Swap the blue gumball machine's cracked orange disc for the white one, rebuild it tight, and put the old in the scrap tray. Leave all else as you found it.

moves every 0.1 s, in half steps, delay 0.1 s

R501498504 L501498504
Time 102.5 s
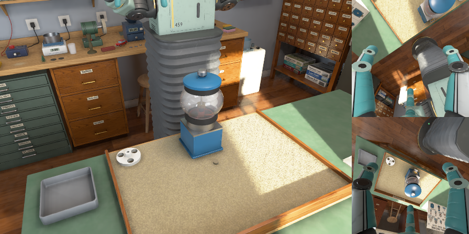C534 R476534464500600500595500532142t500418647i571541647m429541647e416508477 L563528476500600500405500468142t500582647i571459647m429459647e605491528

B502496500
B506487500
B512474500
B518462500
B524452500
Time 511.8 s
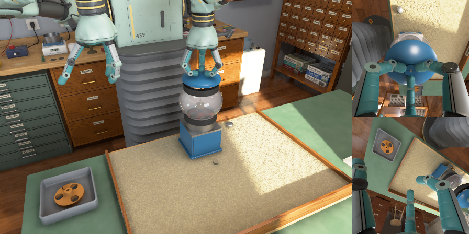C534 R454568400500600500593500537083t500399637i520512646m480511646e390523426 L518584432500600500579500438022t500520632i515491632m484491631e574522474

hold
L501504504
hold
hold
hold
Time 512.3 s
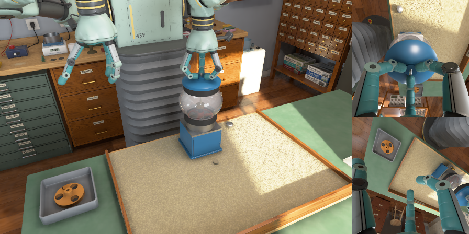C534 R454568400500600500593500537083t500399637i520512646m480511646e390523426 L518586432500600500579500438022t500520632i516491632m484491631e575524474

Lt500496498i496503498m504503498
L501498504t500499500i499500500m501500500
Lt500502500i501499500m499499500
L501496504t500503500i503498500m497498500
L501488504t500505500i504498500m496498500
L501472501t500508500i508496500m492496500
L500448503t500507500i508496500m493496501
L500430503i506496500
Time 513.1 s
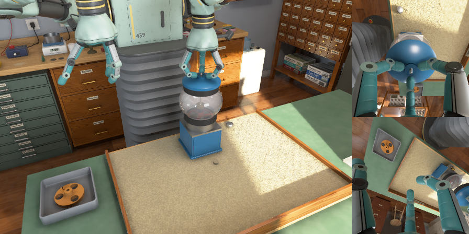C534 R454568400500600500593500537083t500399637i520512646m480511646e390523426 L518584432500600500579500438035t500527632i521488632m478488631e575523474

L499428504m497498501
L500436503
L500458503
hold
L500490503
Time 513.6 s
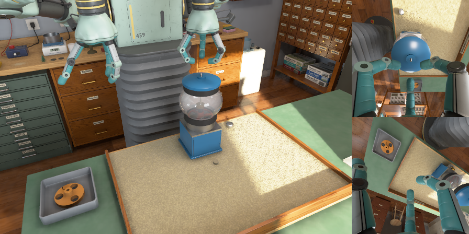C534 R454568400500600500593500537083t500399637i520512646m480511646e390523426 L518573432500600500579500438044t500530632i526485632m474485632e573516476

hold
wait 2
Lt500500501i501500501
Lt500506506i506497506m494497506
Lt500521514i520489514m481489514
Lt500535514i530483514m470482514
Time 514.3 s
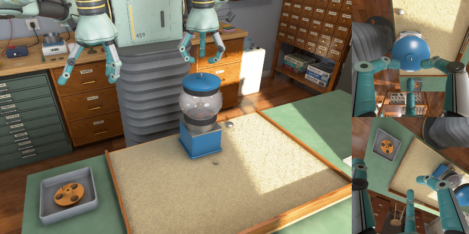C534 R454568400500600500593500537083t500399637i520512646m480511646e390523426 L518572432500600500579500438051t500534636i529483636m471484636e573515476

Lt500544507i535480508m465480508
Li528484501m472484501
Lt500517498
hold
hold
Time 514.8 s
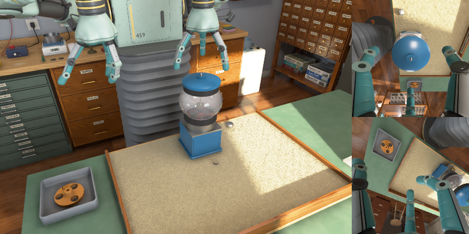C534 R454568400500600500593500537083t500399637i520512646m480511646e390523426 L518572432500600500579500438142t500581647i570460647m430460647e573515476

hold
L515498513500494500500t500494500i496502500m504502500
L531498526500486500500t500486500i489506500m510506500
L557498548500470500500m510506500
L578500569500458500500t500491500i490505500m509505500
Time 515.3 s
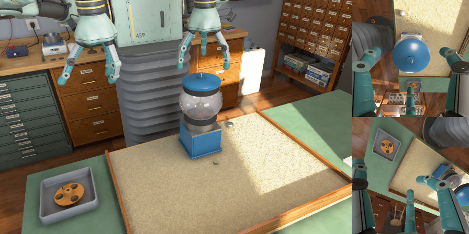C534 R454568400501600500593499537083t500399637i520512646m480511646e390523426 L520572434500600500581500441130t500572647i563463647m437463647e574515477

L596502585500448500500t500494500i490506500m509505500
L605506591500444500500i490506500m510505500
L603524589500442500500t500496500i490506500m509505500
L595548581500442500500t500494500i490506500m509505500
L578580569500446500500t500492500i490506500m510506500
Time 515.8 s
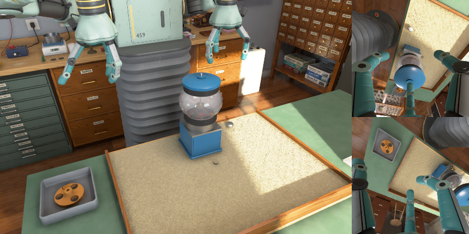C534 R454568400500600500593500537083t500399637i520512646m480511646e390523426 L538574449500600499596500472102t500563647i549472647m450471647e590518493

L563606556501452499500t500491500i490506500m510506500
L546626542501460499500t500491500i490506500m510506500
L532638530501468499500t500492500i490506500m510506500
L519642520500474500500t500492500i489506500m511506500e521582510
L510642513500478500500t500489500i489506500m511506500
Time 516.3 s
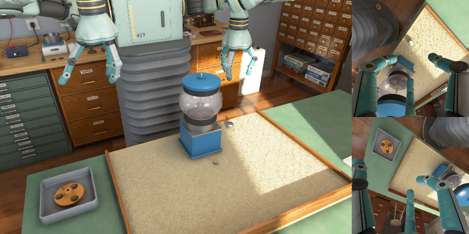C534 R454568400500600500593500537083t500399637i520512646m480511646e390523426 L549596458500600500600500501071t500550647i534480647m465479647e602533504

L503642509500480500500t500488500i495503500m510506500
L498642507500480500500t500488500i495503500m505503500
L497638506499482501500t500488500m503502500
L498632507499484501500t500495499i492505498m507504498
L500608506499488501500t500484494i478513489m522513489
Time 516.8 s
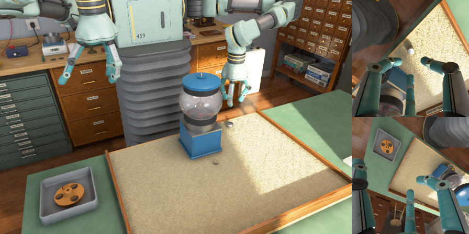C534 R454568400500600500593500537083t500399637i520512646m480511646e390524426 L550624459500600500599500515044t500532647i525486647m475485647e603549503

L500580503499490499500t500497499i497502499m503502499
L499546501t500489497i491505496m509505496
L499522501t500504503i512493505m488493505
hold
hold
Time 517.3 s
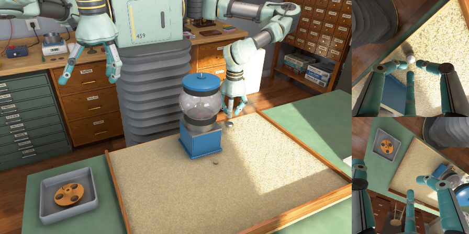C534 R454568400500600500593500537083t500399637i520512646m480511646e390524426 L550637459500600500598500520026t500524645i517490644m483490644e603559502

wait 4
L499496501
L497496500
hold
hold
hold
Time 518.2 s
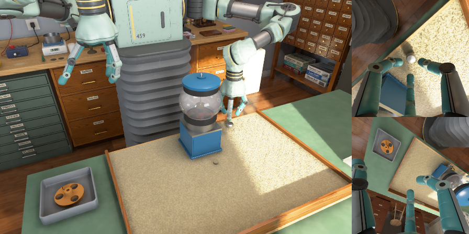C534 R454568400500600500593500537083t500399637i520512646m480511646e390524426 L550637459500600500598500520039t500527646i524486646m476486646e603559502

hold
L501510501
L503522500
L503542500
L501552501e493530496
L500552503e493530496
L499542501e492520491
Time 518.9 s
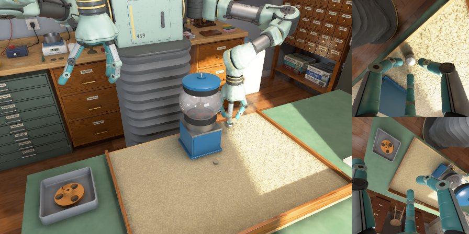C534 R454568400500600500593500537083t500399637i520512646m480511646e390524426 L550642459500600500598500520039t500527646i524486646m476486646e602562502

L497532503
L499524501
hold
hold
hold
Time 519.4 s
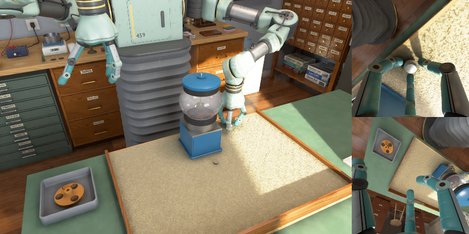C534 R454568400500600500593500537083t500399637i520512646m480511646e390524426 L550649459500600500598500520039t500527646i524486646m476486646e601566501

hold
L500498503t500496500i497502500m503502500
Lt500488500i490506500m510506500
hold
Lt500489500i490506500m510506500
Lt500498498i496502498m503502498
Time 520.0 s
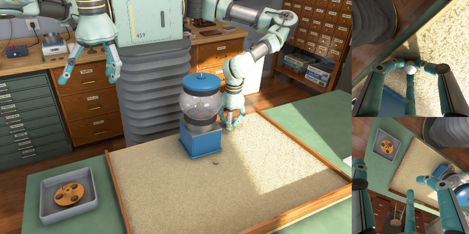C534 R454568400500600500593500537083t500399637i520512646m480511646e390523426 L550650459500600500598500520026t500520647i519489647m482490647e601566501

L500498503t500492495i490506494m510506494
L500490503t500487492i483510489m516509489
L500476503t500486493m516509490
L499458501
L497448503i485510491
